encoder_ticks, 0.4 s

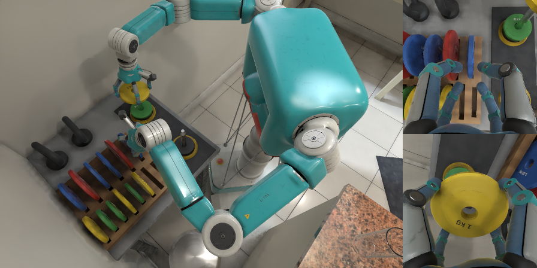R joints 84 32 -59 74 81 -95 40, 555 -99 931, 7 6 -100, 95 30 9, 103, tips 0 -59 124, 58 0 124, 0 58 123, -59 0 123. L joints 66 46 -48 104 -114 73 -27, 550 112 937, 43 -39 -82, -12 -92 37, 35, tips 0 24 123, 24 0 123, 0 -24 123, -25 0 124. Torso joints 379. Base. Camera 382 499 1670, -7 -47 -88, -99 11 2
3001,2411,1377,2893,2968,968,2498,103,0,-59,124,58,0,124,0,58,123,-59,0,123,2797,2576,1501,3232,749,2879,1746,35,0,24,123,24,0,123,0,-24,123,-25,0,124,379,0,0,2048

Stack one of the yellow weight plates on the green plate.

3007,2395,1358,2832,2982,923,2456,88,0,-29,122,17,-3,118,0,14,116,-14,-3,116,2773,2525,1466,3166,702,2824,1722,34,0,24,123,24,0,123,0,-24,123,-25,0,123,380,0,0,2048
